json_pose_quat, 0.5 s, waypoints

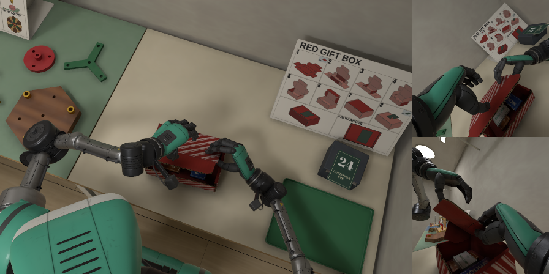R 492 -113 146, -5 95 -29, 62 26 74, 3, tips 15 38 123, 21 55 125, 4 56 124, -12 57 120, -28 55 109. L 457 -46 229, 22 -11 -97, -90 36 -24, 55, tips 15 -12 124, 21 -81 125, 4 -82 125, -13 -82 122, -28 -84 109. Base. Camera 91 -219 1226, 38 12 -92, 34 -94 2
{"right": {"position": [0.492, -0.113, 0.146], "rotation": [0.213, -0.251, -0.764, -0.555], "gripper": 0.003, "thumb": [0.015, 0.038, 0.123], "index": [0.021, 0.055, 0.125], "middle": [0.004, 0.056, 0.124], "ring": [-0.012, 0.057, 0.120], "little": [-0.028, 0.055, 0.109]}, "left": {"position": [0.457, -0.046, 0.229], "rotation": [0.061, -0.557, 0.821, -0.106], "gripper": 0.055, "thumb": [0.015, -0.012, 0.124], "index": [0.021, -0.081, 0.125], "middle": [0.004, -0.082, 0.125], "ring": [-0.013, -0.082, 0.122], "little": [-0.028, -0.084, 0.109]}, "base": [0.000, 0.000, 0.000]}

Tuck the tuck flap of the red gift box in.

{"right": {"position": [0.492, -0.113, 0.145], "rotation": [0.212, -0.251, -0.765, -0.554], "gripper": 0.000, "thumb": [0.016, 0.061, 0.113], "index": [0.020, 0.041, 0.119], "middle": [0.004, 0.050, 0.120], "little": [-0.027, 0.055, 0.109]}, "left": {"position": [0.452, -0.053, 0.230], "rotation": [0.072, -0.559, 0.820, -0.098], "little": [-0.027, -0.083, 0.109]}}
